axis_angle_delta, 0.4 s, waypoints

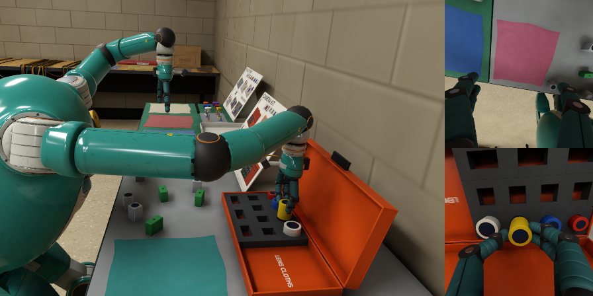R 662 -199 72, -1 0 -100, 14 99 0, 30, tips 0 -24 146, 12 24 146, -12 24 147. L 401 328 231, -1 0 -100, 0 -100 0, 126, tips 0 75 145, 12 -74 147, -12 -74 147. Base. Camera 250 -939 518, 27 90 -34, 96 -27 5

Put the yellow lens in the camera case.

right position: -0.1 0.0 -0.7; gripper: 1.5; thumb: 0.0 0.9 -0.3; index: 0.0 -0.6 -0.2; middle: 0.0 -0.8 -0.2
left position: 0.0 0.0 0.0
base: 0.0 0.0 0.0
